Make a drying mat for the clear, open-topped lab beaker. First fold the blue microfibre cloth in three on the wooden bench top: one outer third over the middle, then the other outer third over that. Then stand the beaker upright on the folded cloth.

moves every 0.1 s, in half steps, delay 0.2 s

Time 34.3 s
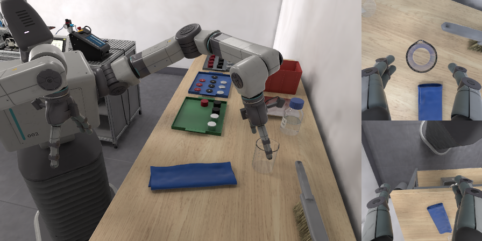C533 R425612390500600501524499597126t500424646i512574646m488574647e345575345 L565624408534594501502500400108t500563646i512438647m488439647e511571496

L510530501t500500501i500504501m500506501
L504516501t500502500i500502500m500502500
Lt500499500i500499500m500500499
Lt500493500i500504500m500504500
Lt500498500i500501500m500501500
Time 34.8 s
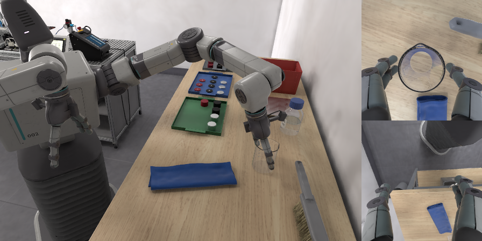C533 R425612390500600501524499597126t500424646i512574646m488574647e345574345 L569634409534594500502500400098t500560646i512444647m488444647e512574496

Lt500498500m500503501
Lm500502500
Lt500497500i500503500m500504500
Lt500496499
Li500504500m500504500
Lt500497500i500504500m500505500
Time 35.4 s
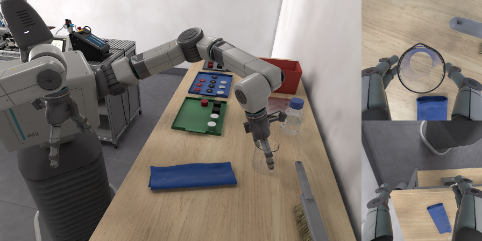C533 R425612390500600501524499597126t500424646i512574646m488574647e345574345 L569635408534594500502500400091t500555646i512446647m488448647e512574496

Lt500497500i500504500
Li500504500m500505500
Lt500497500i500504500m500505500
Lt500497500i500504500m500505500
Lt500497500i500504500m500505500
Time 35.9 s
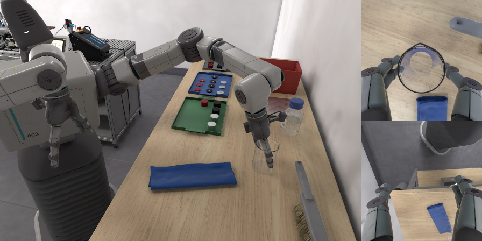C533 R425612390500600501524499597126t500424646i512574646m488574647e345574345 L569635409534594500502500400081t500551646i512451647m488453647e512574496

Lt500496500i500504500m500505500
Li500504500m500505500
Lt500496500i500504500m500505500
Lt500497500i500505500m500499500
Lt500495500i500505500m500498500
